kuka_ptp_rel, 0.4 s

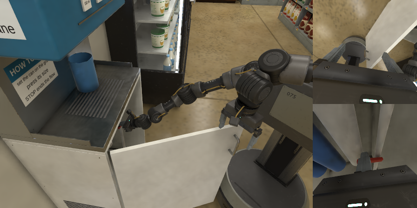R joints 40 47 -60 42 7 -41 88, 619 -760 493, 48 -76 -44, -81 -58 11, 0. L joints 140 -13 -112 81 -62 53 -172, 450 -80 912, 0 0 -100, 0 -100 0, 110. Torso joints 452. Camera 940 135 1452, -43 -62 -65, -82 58 -1

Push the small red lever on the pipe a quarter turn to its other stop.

R: PTP_REL {A1 0.68, A2 -3.73, A3 -1.48, A4 -7.49, A5 1.78, A6 5.66, A7 -0.67}
R: GRIP(0.3)
L: PTP_REL {A1 0.00, A2 -0.05, A3 -0.03, A4 -0.07, A5 0.01, A6 0.04, A7 -0.04}
